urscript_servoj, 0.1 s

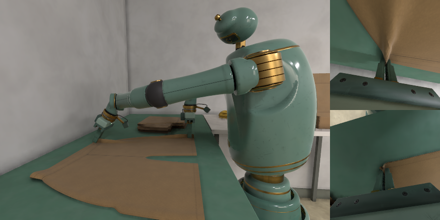R joints 99 27 -102 134 -135 100 -107, 338 -81 18, 1 0 -100, -8 100 0, 4. L joints 92 3 -87 44 74 -72 74, 761 70 19, 53 4 -85, -8 100 0, 5. Torso joints 205. Base. Camera 275 822 259, 20 -97 -12, -98 -20 -1
servoj([1.7352, 0.4799, -1.7857, 2.3464, -2.3518, 1.7414, -1.8712]) # right
rq_move(247) # right
servoj([1.6106, 0.0490, -1.5165, 0.7612, 1.2940, -1.2650, 1.2928]) # left
rq_move(244) # left
set_torso([0.205])
set_base([0.000, 0.000, 0.0000])

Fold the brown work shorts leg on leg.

servoj([1.7572, 0.4686, -1.7598, 2.3534, -2.3194, 1.7601, -1.8685]) # right
rq_move(255) # right
servoj([1.6151, 0.0765, -1.5096, 0.8030, 1.2926, -1.2684, 1.3139]) # left
rq_move(255) # left
